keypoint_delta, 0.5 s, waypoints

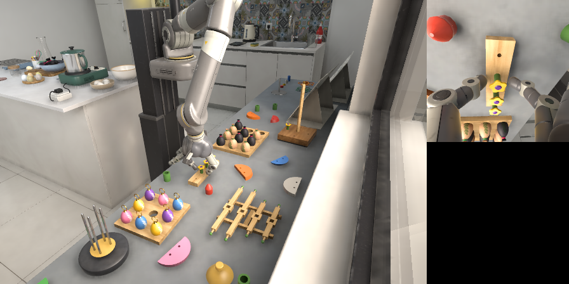R -69 609 904, 4 96 27, -89 -9 44, 38, tips 0 -32 176, 30 124 157, 0 29 178, -30 125 157. Base. Camera 1451, -2 48 88, 100 3 0

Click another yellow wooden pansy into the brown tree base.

R500502499491498505509500496t500505500i500500500m500495500r500500500 B500500500
